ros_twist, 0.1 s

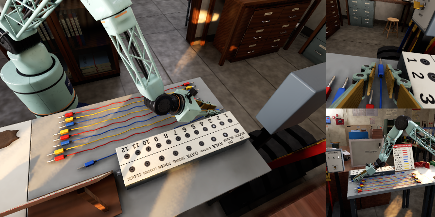R 817 -614 27, 86 -3 -50, -4 -100 0, 26. Base. Camera 361 -997 700, 27 56 -79, 93 -38 5

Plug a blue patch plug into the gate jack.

twist: {linear: {x: 0.000, y: 0.000, z: 0.000}, angular: {x: 0.00, y: 0.00, z: 0.00}}
gripper: {position: 0.000}
cmd_vel: {linear: {x: 0.000, y: 0.000}, angular: {z: 0.00}}
